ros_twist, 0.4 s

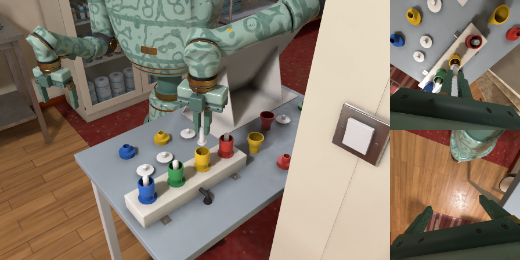R 332 -249 84, 0 0 -100, 0 100 0, 110. L 430 288 176, 0 0 -100, 2 100 0, 13. Base. Camera 1072 511 675, -75 -28 -60, -35 94 -1

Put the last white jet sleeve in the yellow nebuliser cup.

right_twist: {linear: {x: 0.000, y: 0.000, z: 0.000}, angular: {x: 0.00, y: 0.00, z: 0.00}}
right_gripper: {position: 0.110}
left_twist: {linear: {x: -0.002, y: 0.000, z: -0.010}, angular: {x: 0.00, y: 0.00, z: 0.00}}
left_gripper: {position: 0.006}
cmd_vel: {linear: {x: 0.000, y: 0.000}, angular: {z: 0.000}}
